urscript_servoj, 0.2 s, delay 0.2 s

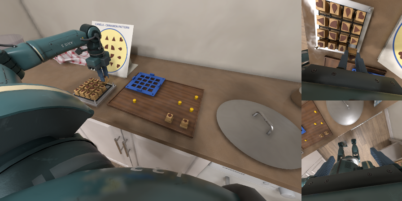R joints 161 28 -116 85 -30 109 -127, 323 -140 1361, 0 0 -100, 0 -100 0, 110. L joints 75 89 -72 88 -91 93 -75, 376 562 995, 0 0 -100, 96 27 0, 22. Torso joints 414. Base. Head 37 44. Camera 95 49 1346, 57 43 -70, 60 -80 0
servoj([2.8161, 0.4806, -2.0187, 1.4858, -0.5304, 1.9029, -2.2135]) # right
rq_move(0) # right
servoj([1.3028, 1.5473, -1.2529, 1.5392, -1.5824, 1.6206, -1.3068]) # left
rq_move(204) # left
set_torso([0.414])
set_base([0.000, 0.000, 0.0000])
set_head([0.6412, 0.7731])

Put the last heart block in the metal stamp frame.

servoj([1.2587, 1.5504, -1.2816, 1.5395, -1.5803, 1.5477, -1.3091]) # left
rq_move(225) # left
